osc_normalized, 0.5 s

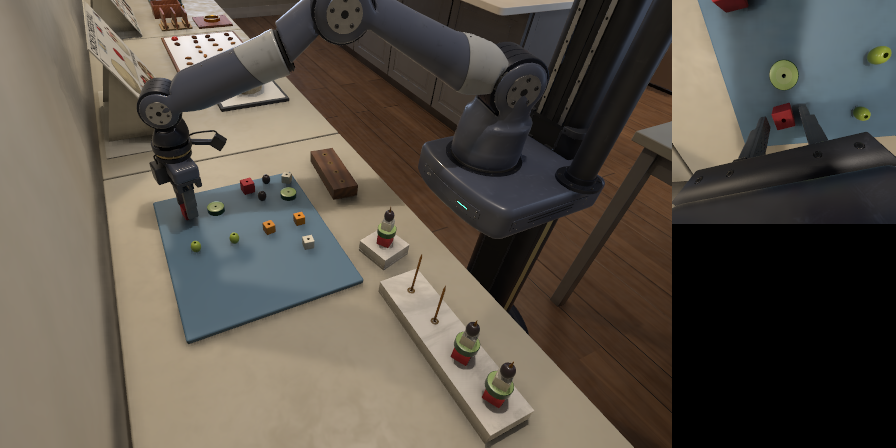R 681 -167 40, 0 0 -100, -19 98 0, 45. Base. Camera 714 554 590, -35 -66 -66, -90 43 5

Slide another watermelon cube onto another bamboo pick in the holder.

[0.004, 0.000, -0.008, 0.000, 0.000, 0.000, 0.19, 0.000, 0.000, 0.000]
